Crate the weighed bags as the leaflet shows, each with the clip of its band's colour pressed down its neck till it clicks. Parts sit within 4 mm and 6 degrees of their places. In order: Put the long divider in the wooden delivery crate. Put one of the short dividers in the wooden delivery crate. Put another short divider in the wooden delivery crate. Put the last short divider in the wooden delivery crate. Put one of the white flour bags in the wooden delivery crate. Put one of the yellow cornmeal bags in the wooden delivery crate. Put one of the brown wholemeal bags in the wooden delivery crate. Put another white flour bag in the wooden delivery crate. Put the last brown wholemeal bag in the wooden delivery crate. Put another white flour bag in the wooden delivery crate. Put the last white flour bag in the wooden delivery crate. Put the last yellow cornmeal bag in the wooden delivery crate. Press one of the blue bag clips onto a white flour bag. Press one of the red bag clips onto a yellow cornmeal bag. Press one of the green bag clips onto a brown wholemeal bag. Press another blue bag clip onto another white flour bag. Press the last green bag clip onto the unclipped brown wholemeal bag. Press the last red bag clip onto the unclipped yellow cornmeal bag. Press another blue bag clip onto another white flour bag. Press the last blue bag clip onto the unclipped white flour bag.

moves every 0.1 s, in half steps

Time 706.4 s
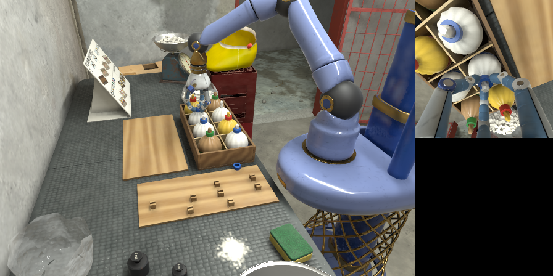C532 R494630510502600500432501573020t500484645i517510646m485509646e564532494

hold
hold
hold
hold
hold
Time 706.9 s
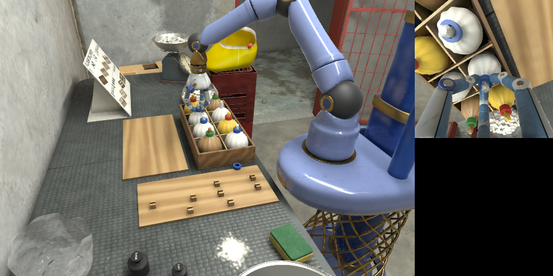C532 R494630510502600500432501573020t500484645i517510646m485509646e564532494

hold
hold
hold
hold
hold
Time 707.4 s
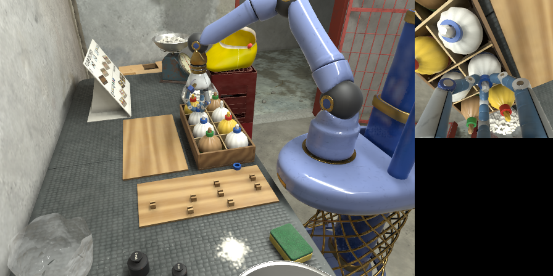C532 R494630510502600500432501573020t500484645i517510646m485509646e564532494

hold
hold
hold
hold
hold
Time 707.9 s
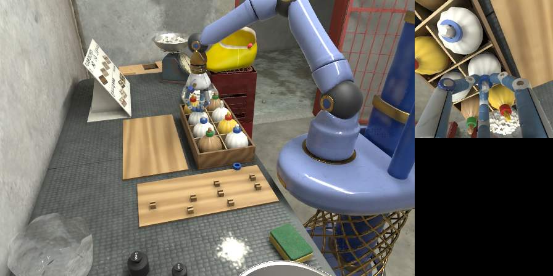C532 R494630510502600500432501573020t500484645i517510646m485509646e564532494

Rt501507497i485491492m512498495
hold
hold
hold
hold
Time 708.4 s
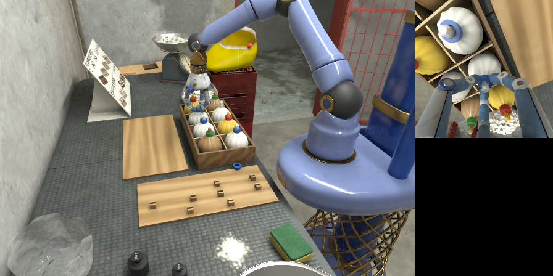C532 R494630510502600500432501573020t500484645i518510646m485509646e564532494

hold
hold
hold
hold
hold
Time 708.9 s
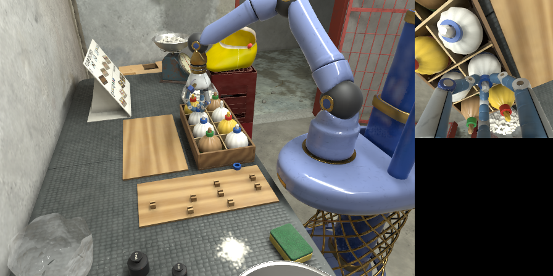C532 R494630510502600500432501573020t500484645i518510646m485509646e564532494

hold
hold
hold
hold
hold
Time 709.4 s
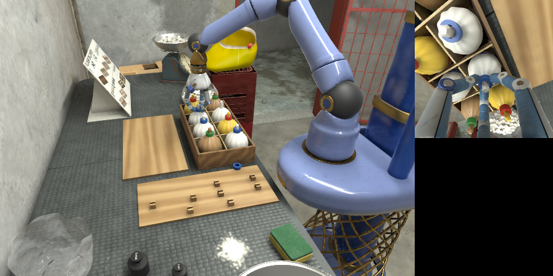C532 R494630510502600500432501573020t500484645i518510646m485509646e564532494

hold
hold
hold
hold
hold
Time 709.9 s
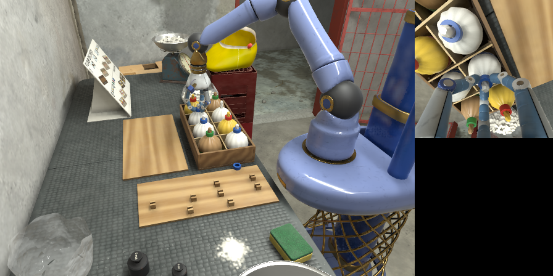C532 R494630510502600500432501573020t500484645i518510646m485509646e564532494

hold
hold
hold
hold
hold
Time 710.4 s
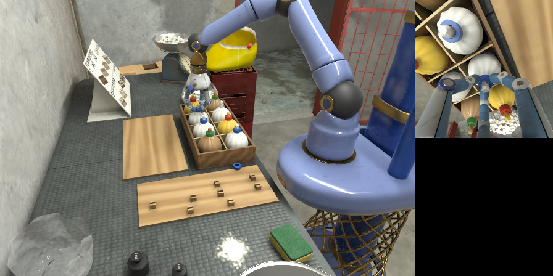C532 R494630510502600500432501573020t500484645i518510646m485509646e564532494

hold
hold
hold
hold
hold
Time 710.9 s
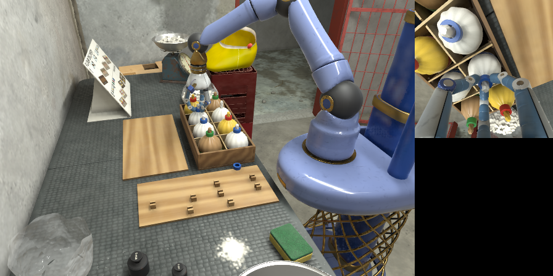C532 R494630510502600500432501573020t500484645i518510646m485509646e564532494

hold
hold
hold
hold
hold
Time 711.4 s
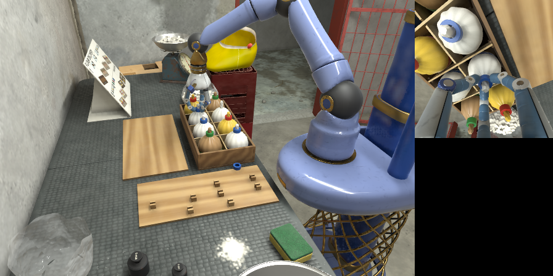C532 R494630510502600500432501573020t500484645i518510646m485509646e564532494

hold
hold
hold
hold
hold
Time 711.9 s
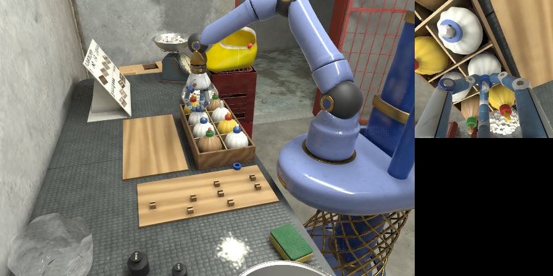C532 R494630510502600500432501573020t500484645i518510646m485509646e564532494

hold
hold
hold
hold
hold
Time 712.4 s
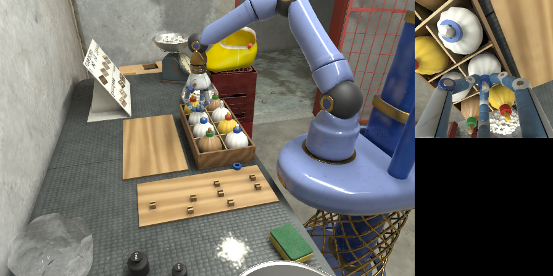C532 R494630510502600500432501573020t500484645i518510646m485509646e564532494

hold
hold
hold
hold
hold
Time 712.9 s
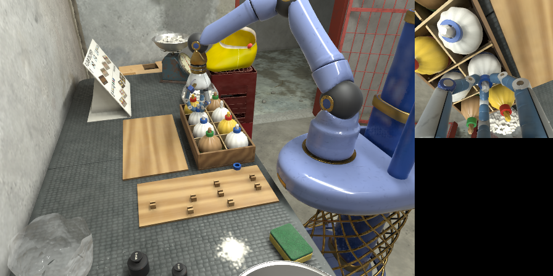C532 R494630510502600500432501573020t500484645i518510646m485509646e564532494

R500502500t501506497i486492492m511497495
Rt500503499i493496497m505499498
Rt500499500i500500501m500501500
Rt500499500i501500500m499501500
Rt500498500i501501500m499501500
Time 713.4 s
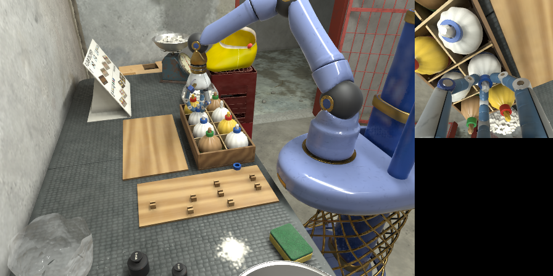C532 R494630510502600500432501573023t500482646i519511646m484510646e564532494

Rt500498500i502501499m498501500
Rt500496500i503502500m497502500
Rt500493500i506503500m493504500
Rt500493501i504503501
Ri502501501
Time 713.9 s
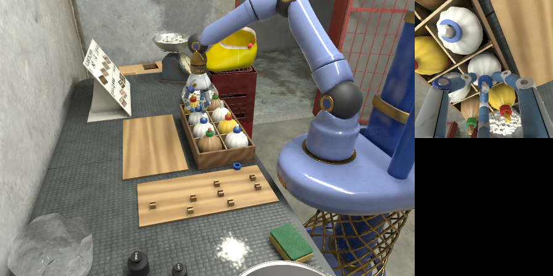C532 R494631510502600500432501573036t500475646i524514646m478513646e564532494

Rm498501501
Rt500499500
R502498499t500499500
R502496499
R502494499
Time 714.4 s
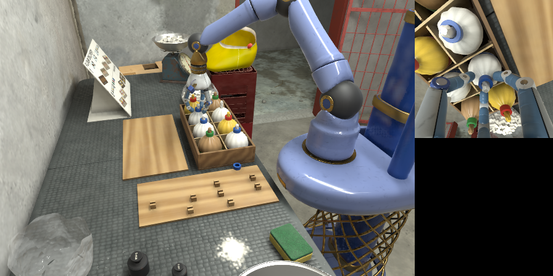C532 R495630510502600500432501573039t500473646i524514647m476514647e564532493

R500478500e507494499
R500458497e513488494
R502442493500502500500e516478484
R506438485502504499500e518472475
R519446463503508500500
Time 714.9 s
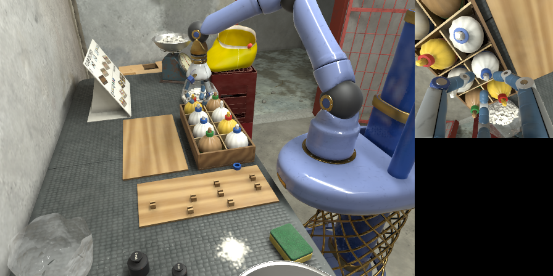C532 R495619508501600501433501574039t500473646i524514647m476514647e567527490

R534460438506514500500
R544474416508520501500
R550490401511522501500
R553502395511524501500e532452410
R551510397510524502500
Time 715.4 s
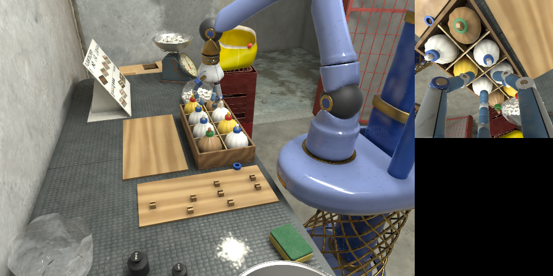C532 R506614486500600510447492584039t500473646i524514647m476514647e576513469

R551518399508524504500
R553528398508524504500
R554536402508524504500
R550540408507522502500
R549552412507520502500
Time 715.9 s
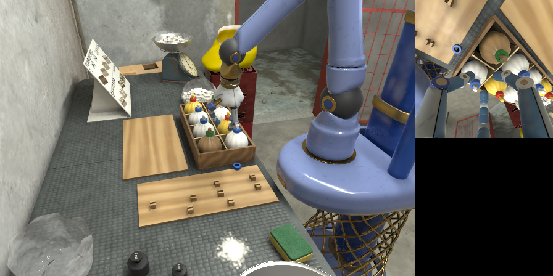C532 R519622460500598519466482592039t500473646i524514647m476514647e581507449

R547568416508518504500
R537578432505516503500
R524580451503512503500e420526539
R512570474
R505556490
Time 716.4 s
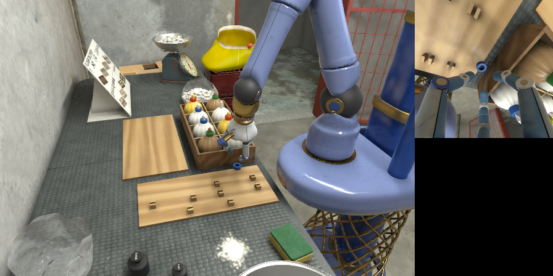C532 R527641445500597524478477595039t500473646i524514647m476514647e566512454

R502532499
R500512503
hold
hold
hold
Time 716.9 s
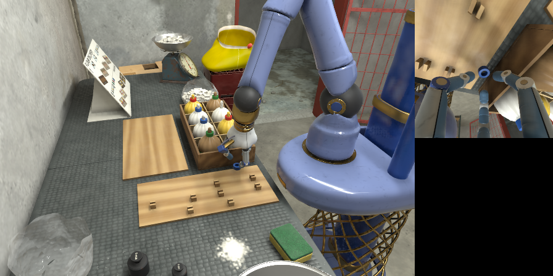C532 R527646445500597523478477595039t500473646i524514647m476514647e561514456

hold
hold
hold
hold
hold
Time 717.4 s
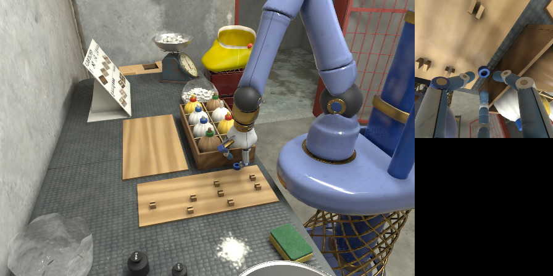C532 R527645445500597523478477595039t500473646i524514647m476514647e561514456

hold
hold
hold
hold
hold
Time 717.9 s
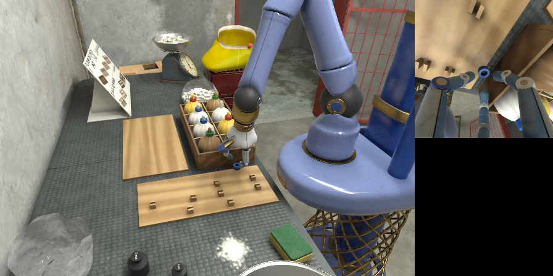C532 R527645445500597523478477595039t500473646i524514647m476514647e561514456

hold
hold
hold
hold
hold
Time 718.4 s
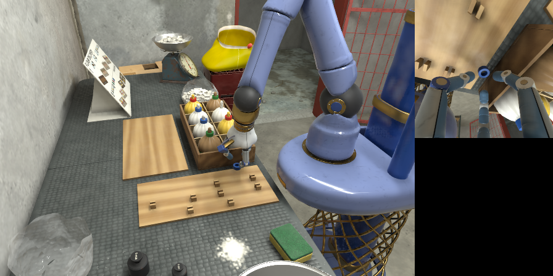C532 R527645445500597523478477595039t500473646i524514647m476514647e561514456

hold
hold
hold
hold
hold
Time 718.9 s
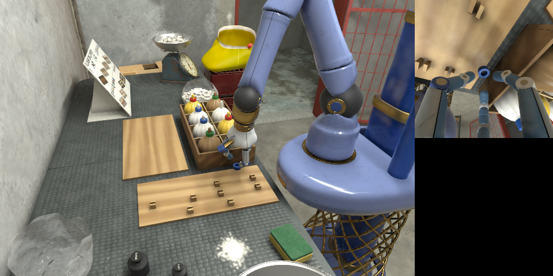C532 R527645445500597523478477595039t500473646i524514647m476514647e561514456

hold
hold
hold
hold
hold
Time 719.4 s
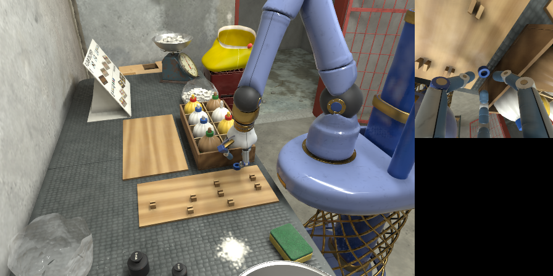C532 R527645445500597523478477595039t500473646i524514647m476514647e561514456

hold
hold
hold
hold
hold
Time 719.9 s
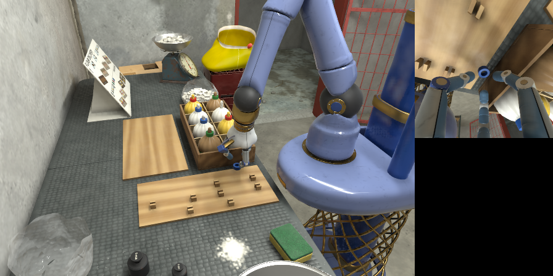C532 R527645445500597523478477595039t500473646i524514647m476514647e561514456

hold
hold
hold
hold
hold
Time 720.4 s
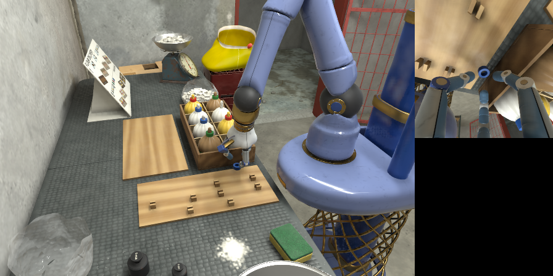C532 R527645445500597523478477595039t500473646i524514647m476514647e561514456

hold
hold
hold
hold
hold
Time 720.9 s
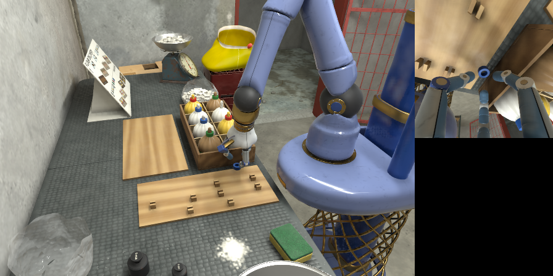C532 R527645445500597523478477595039t500473646i524514647m476514647e561514456

hold
hold
hold
hold
hold
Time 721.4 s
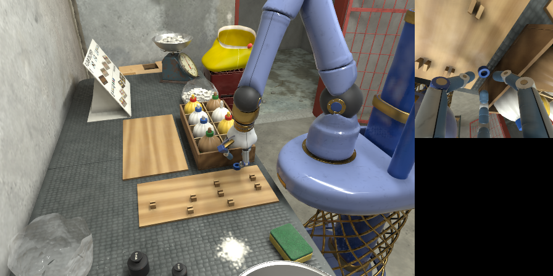C532 R527645445500597523478477595039t500473646i524514647m476514647e561514456

hold
hold
hold
hold
hold
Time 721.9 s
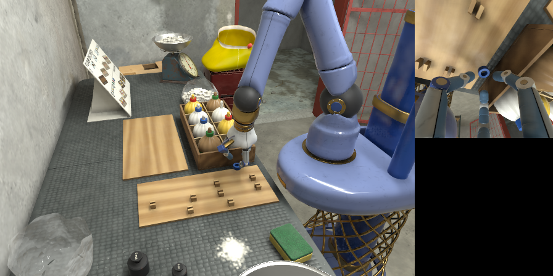C532 R527645445500597523478477595039t500473646i524514647m476514647e561514456

hold
hold
hold
hold
R497514503
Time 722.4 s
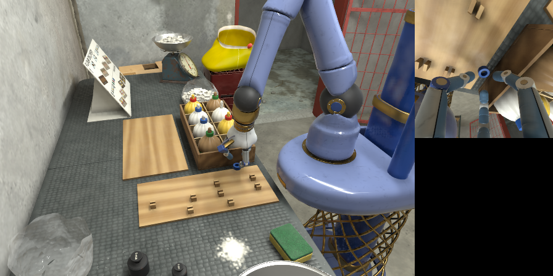C532 R527645445500597523478477595039t500473646i524514647m476514647e561514456

R494530505
R494534505
R497528505501500502500
R500520503
R498514501
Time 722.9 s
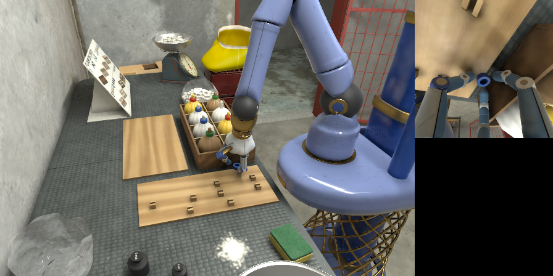C532 R526653446500597524478477595039t500473646i524514647m476514647e553518457

R498506501
hold
R500504503t500497502
hold
Rt500496502
